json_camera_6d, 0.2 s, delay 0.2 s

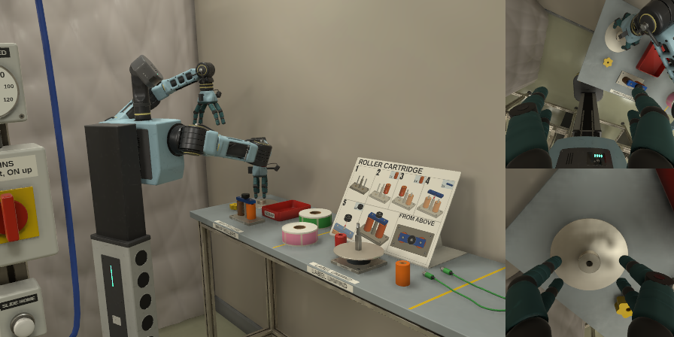R 37 111 2276, 5 98 18, -10 18 -98, 79, tips 19 -46 131, 19 49 131, -19 48 131, -19 -48 131. L -191 -204 2182, 5 98 18, 81 7 -58, 112, tips 19 66 131, 19 -66 131, -19 -66 131, -19 66 131. Base. Camera 583, -5 -98 -18
{"right": {"position": [0.037, 0.111, 2.276], "rotation": [0.993, -0.033, -0.111, -0.103, 0.185, -0.977], "gripper": 0.079, "thumb": [0.019, -0.046, 0.131], "index": [0.019, 0.049, 0.131], "middle": [-0.019, 0.048, 0.131], "ring": [-0.019, -0.048, 0.131]}, "left": {"position": [-0.191, -0.204, 2.182], "rotation": [0.586, -0.179, 0.790, 0.809, 0.067, -0.584], "gripper": 0.112, "thumb": [0.019, 0.066, 0.131], "index": [0.019, -0.066, 0.131], "middle": [-0.019, -0.066, 0.131], "ring": [-0.019, 0.066, 0.131]}, "base": [0.000, 0.000, 0.000]}

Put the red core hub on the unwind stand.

{"right": {"position": [0.039, 0.141, 2.283], "rotation": [0.993, -0.036, -0.111, -0.103, 0.192, -0.976], "gripper": 0.057, "thumb": [0.019, -0.035, 0.131], "index": [0.019, 0.038, 0.131], "middle": [-0.019, 0.038, 0.131], "ring": [-0.019, -0.038, 0.131]}, "left": {"position": [-0.191, -0.204, 2.182], "rotation": [0.586, -0.179, 0.791, 0.809, 0.066, -0.584], "gripper": 0.112, "thumb": [0.019, 0.066, 0.131], "index": [0.019, -0.066, 0.131], "middle": [-0.019, -0.066, 0.131], "ring": [-0.019, 0.066, 0.131]}, "base": [0.000, 0.000, 0.000]}
